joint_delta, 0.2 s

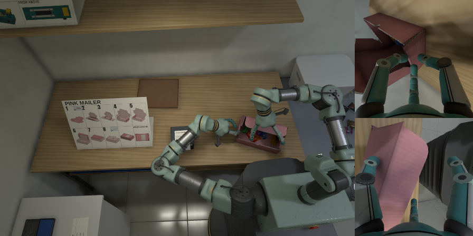R joints 106 5 -86 95 -110 143 70, 344 -11 168, -31 -30 -90, -84 52 11, 142, tips 0 -83 146, 71 41 147, -71 41 147. L joints 60 57 -57 119 -93 69 127, 434 117 67, 7 -78 -62, -6 62 -78, 22, tips 0 18 146, 16 -15 147, -16 -9 146. Torso joints 247. Base. Camera -106 439 1192, 50 -2 -86, -11 -99 -4

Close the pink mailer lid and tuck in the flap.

R501462477464523497599500t500506502i500500500m500500500 L497497487502478500507501t500499500i501533492m500501500 B500500500
